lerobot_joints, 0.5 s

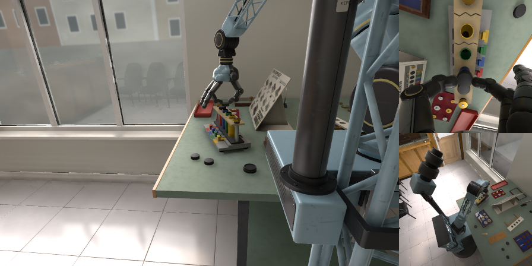R joints -21 33 13 100 -7 48 -71, 637 352 169, -1 3 -100, -31 95 3, 27, tips 0 -28 159, 30 109 169, 0 23 161, -30 108 169. Torso joints 530. Base. Camera -404 337 441, 92 13 -38, 12 -99 -5
{"j1.pos": -21.2, "j2.pos": 32.6, "j3.pos": 12.6, "j4.pos": 99.6, "j5.pos": -6.9, "j6.pos": 48.5, "j7.pos": -71.4, "grip.pos": 18, "thumb_x.pos": 0.0, "thumb_y.pos": -27.7, "thumb_z.pos": 158.7, "index_x.pos": 30.3, "index_y.pos": 108.7, "index_z.pos": 168.6, "middle_x.pos": 0.0, "middle_y.pos": 23.0, "middle_z.pos": 160.7, "ring_x.pos": -30.3, "ring_y.pos": 108.3, "ring_z.pos": 168.8, "t1.pos": 529.7, "forward.pos": 0.0, "left.pos": 0.0, "turn_left.pos": 0.0}

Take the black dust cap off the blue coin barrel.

{"j1.pos": -22.6, "j2.pos": 31.1, "j3.pos": 13.0, "j4.pos": 100.1, "j5.pos": -6.7, "j6.pos": 49.4, "j7.pos": -69.8, "grip.pos": 8, "thumb_x.pos": 0.0, "thumb_y.pos": -19.2, "thumb_z.pos": 154.7, "index_x.pos": 30.3, "index_y.pos": 98.1, "index_z.pos": 175.0, "middle_x.pos": 0.0, "middle_y.pos": 10.5, "middle_z.pos": 154.7, "ring_x.pos": -30.3, "ring_y.pos": 97.8, "ring_z.pos": 174.5, "t1.pos": 529.7, "forward.pos": 0.0, "left.pos": 0.0, "turn_left.pos": 0.0}
